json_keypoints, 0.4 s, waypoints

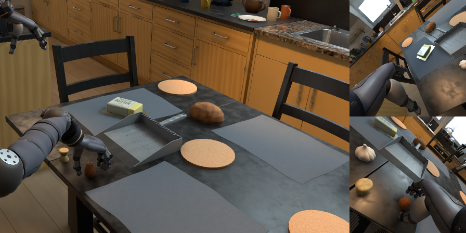R 501 -238 27, 0 0 -100, 100 3 0, 58, tips 15 11 125, 21 82 126, 4 84 125, -12 83 122, -27 86 110. L 515 210 278, 0 0 -100, -100 0 0, 96, tips 15 12 123, 21 -106 124, 4 -106 125, -13 -107 122, -28 -104 102. Camera 3 -1147 711, 61 66 -44, 76 -65 7
{"right": {"points": [500.5, -238.2, 147.1, 462.2, -239.3, 27.0, 540.0, -236.8, 27.3], "thumb": [15.1, 10.6, 124.7], "index": [21.0, 82.4, 125.8], "middle": [4.1, 84.4, 125.4], "ring": [-12.4, 83.1, 121.7], "little": [-27.1, 85.7, 109.6]}, "left": {"points": [514.5, 210.1, 398.0, 456.9, 210.1, 277.8, 572.9, 210.2, 278.3], "thumb": [15.1, 12.0, 123.1], "index": [21.1, -105.7, 124.2], "middle": [4.0, -106.2, 125.3], "ring": [-12.5, -106.9, 121.5], "little": [-28.1, -104.4, 102.2]}}

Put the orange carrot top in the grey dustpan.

{"right": {"points": [499.8, -238.7, 141.0, 466.0, -239.7, 20.8, 535.2, -237.5, 21.2], "thumb": [15.1, 17.3, 124.2], "index": [21.0, 76.2, 125.2], "middle": [4.1, 80.8, 124.9], "ring": [-12.4, 76.8, 121.7], "little": [-27.4, 78.8, 109.3]}, "left": {"points": [514.6, 210.1, 398.0, 456.9, 210.1, 277.9, 572.9, 210.2, 278.2]}}
